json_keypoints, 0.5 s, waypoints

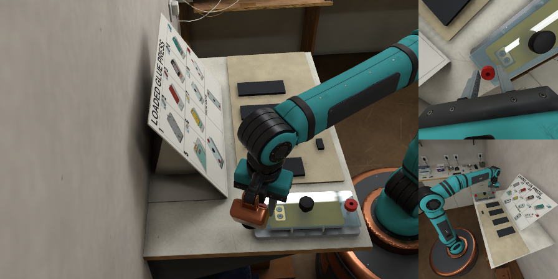R 476 450 55, 1 0 -100, -100 7 -1, 35. Camera 380 974 832, 25 -64 -73, -95 -31 -5
{"arm": {"points": [474.9, 450.5, 175.1, 503.3, 448.5, 55.3, 448.2, 452.4, 54.9]}}

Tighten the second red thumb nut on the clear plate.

{"arm": {"points": [475.3, 449.9, 174.8, 487.6, 475.2, 54.9, 463.7, 425.5, 54.7]}}
